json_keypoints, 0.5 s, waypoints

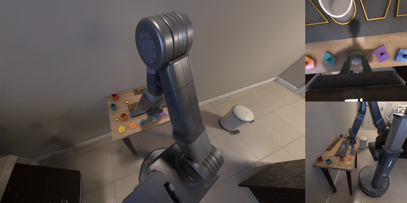R 97 357 844, 0 0 -100, 96 -27 0, 30. Base. Head 54 52. Camera -127 63 1519, 35 50 -79, 81 -58 0
{"arm": {"points": [97.1, 357.7, 964.1, 73.5, 364.0, 844.0, 121.5, 350.5, 844.3]}, "base": [0.0, 0.0, 0.000], "head": [0.950, 0.915]}

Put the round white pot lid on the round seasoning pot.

{"arm": {"points": [97.1, 357.8, 963.6, 87.9, 360.1, 843.6, 107.2, 354.7, 843.7]}, "base": [0.2, -0.1, -0.001]}
